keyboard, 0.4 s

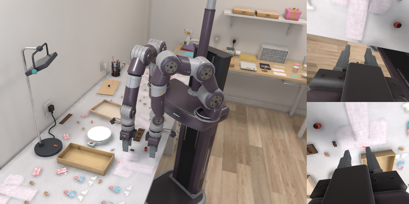R -74 875 1007, 0 100 0, -25 0 -97, 40. L 66 874 971, 0 100 0, 25 0 97, 40. Base. Camera 986, 4 51 86, 100 -7 0

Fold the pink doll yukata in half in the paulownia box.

R> w1 L> w1 B 22 4 -0.5
